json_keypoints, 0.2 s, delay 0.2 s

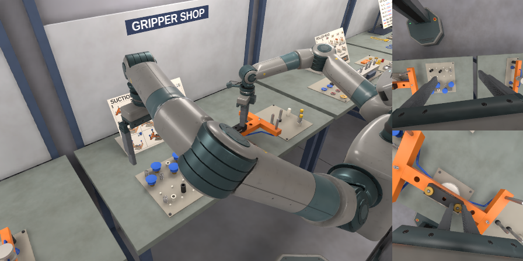R 642 -125 136, 0 0 -100, 32 -95 0, 25. L 543 472 376, 0 0 -100, 0 100 0, 128. Base. Camera 9 785 887, 59 -55 -59, -69 -73 -2
{"right": {"points": [642.2, -124.6, 256.0, 634.7, -103.2, 136.0, 649.3, -146.2, 136.0]}, "left": {"points": [543.2, 471.9, 496.0, 543.2, 545.8, 376.0, 543.4, 397.8, 376.1]}, "base": [0.0, 0.0, 0.000]}

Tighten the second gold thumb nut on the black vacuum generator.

{"right": {"points": [643.4, -124.8, 251.0, 649.7, -117.3, 131.0, 636.8, -132.7, 131.0]}, "left": {"points": [543.8, 472.0, 495.5, 543.7, 545.8, 375.4, 544.0, 397.8, 375.6]}, "base": [-0.1, 0.1, 0.000]}
